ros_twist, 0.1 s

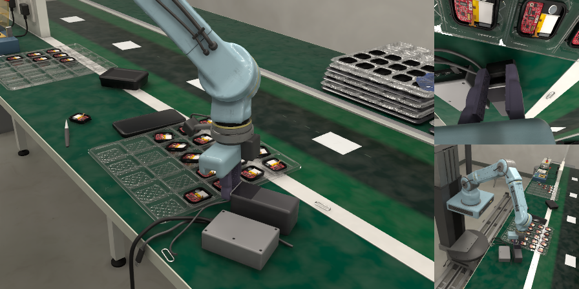R 574 -295 44, 3 -7 -100, 91 41 -1, 22. Camera 120 -815 484, 55 69 -47, 79 -62 2

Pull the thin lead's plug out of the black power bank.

twist: {linear: {x: 0.006, y: -0.006, z: 0.001}, angular: {x: 0.10, y: 0.07, z: 0.00}}
gripper: {position: 0.012}
